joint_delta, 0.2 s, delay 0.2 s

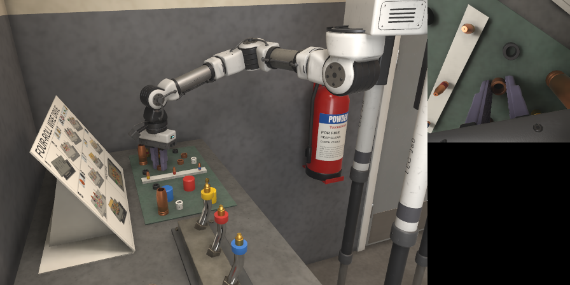R joints 57 93 -105 94 -88 75 -28, 766 -105 15, 1 0 -100, 90 -43 0, 21. Torso joints 664. Base. Camera 534 868 494, 5 -92 -38, -100 -5 -3

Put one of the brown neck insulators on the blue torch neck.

R503511509507510508502492 B500500500
